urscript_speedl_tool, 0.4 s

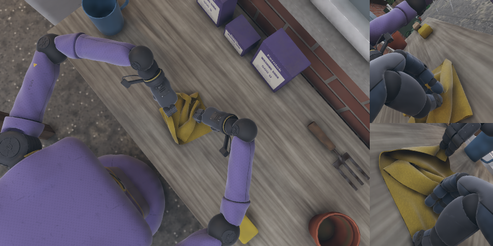R 69 1025 137, -1 100 1, -81 -1 59, 41, tips 17 11 106, 26 68 107, 7 68 107. L -66 979 183, 11 98 -14, -60 18 78, 0, tips 17 -33 105, 26 -46 106, 7 -46 106. Camera 1041, -1 99 13, 100 1 0

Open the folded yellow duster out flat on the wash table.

speedl(in_tool([0.000, 0.000, 0.000, 0.00, 0.00, 0.00]), a=5) # right
rq_move(184) # right
set_thumb([0.001, 0.020, -0.005]) # right
set_index([0.000, -0.010, -0.005]) # right
set_middle([0.000, -0.003, -0.003]) # right
speedl(in_tool([0.000, 0.000, 0.000, 0.00, 0.00, 0.00]), a=5) # left
rq_move(255) # left
set_thumb([0.000, 0.000, 0.000]) # left
set_index([0.000, 0.000, 0.000]) # left
set_middle([0.000, 0.000, 0.000]) # left
